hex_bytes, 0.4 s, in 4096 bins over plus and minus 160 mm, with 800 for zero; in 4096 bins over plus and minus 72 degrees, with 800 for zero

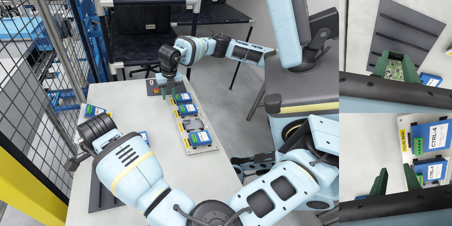R 13 533 657, 1 100 0, 96 -1 27, 34. L -157 530 260, -1 100 0, -33 0 94, 30. Base. Camera 624, 2 70 71, 100 -3 0

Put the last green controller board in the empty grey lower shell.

D586E985280D7FD7D9B01301A747E880080183FCFD800800800
